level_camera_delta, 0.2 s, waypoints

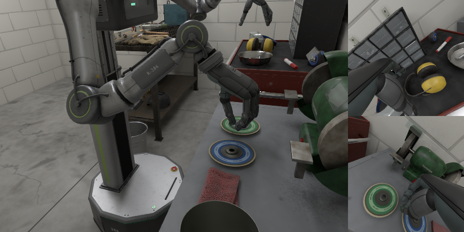R 156 312 561, 2 100 0, 94 -1 -35, 3, tips 18 44 148, 25 68 149, 5 61 149, -15 61 145, -33 65 130. L 418 164 1342, 0 100 0, -94 0 34, 114, tips 18 13 147, 25 -124 148, 5 -124 149, -15 -125 145, -33 -123 122. Camera 369, -2 46 89, 100 5 0

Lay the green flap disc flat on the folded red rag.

R505500511500500500513t499494500i500506500m500513501r500512500l500511500 L500500500500500500500
